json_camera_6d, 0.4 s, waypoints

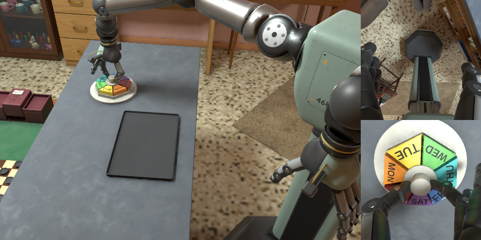R -270 -170 1333, -4 75 66, -81 -42 41, 24, tips 0 -22 144, 23 86 142, 0 20 145, -23 78 145. L 244 149 629, -3 75 67, -70 -49 51, 126, tips 0 76 145, 23 -74 147, 0 -74 147, -23 -74 147. Base. Camera 836, 4 -75 -67
{"right": {"position": [-0.270, -0.170, 1.333], "rotation": [-0.585, 0.518, -0.623, -0.810, -0.415, 0.415], "gripper": 0.024, "thumb": [0.000, -0.022, 0.144], "index": [0.023, 0.086, 0.142], "middle": [0.000, 0.020, 0.145], "ring": [-0.023, 0.078, 0.145]}, "left": {"position": [0.244, 0.149, 0.629], "rotation": [-0.709, 0.452, -0.541, -0.704, -0.490, 0.514], "gripper": 0.126, "thumb": [0.000, 0.076, 0.145], "index": [0.023, -0.074, 0.147], "middle": [0.000, -0.074, 0.147], "ring": [-0.023, -0.074, 0.147]}, "base": [0.000, 0.000, 0.000]}

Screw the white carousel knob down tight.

{"right": {"position": [-0.270, -0.170, 1.335], "rotation": [-0.588, 0.518, -0.621, -0.807, -0.417, 0.417], "gripper": 0.032, "thumb": [0.000, -0.027, 0.144], "index": [0.023, 0.087, 0.141], "middle": [0.000, 0.024, 0.146], "ring": [-0.023, 0.080, 0.144]}, "left": {"position": [0.244, 0.150, 0.628], "rotation": [-0.709, 0.451, -0.542, -0.704, -0.491, 0.513], "gripper": 0.126, "thumb": [0.000, 0.076, 0.145], "index": [0.023, -0.074, 0.147], "middle": [0.000, -0.074, 0.147], "ring": [-0.023, -0.074, 0.147]}, "base": [0.000, 0.000, 0.000]}
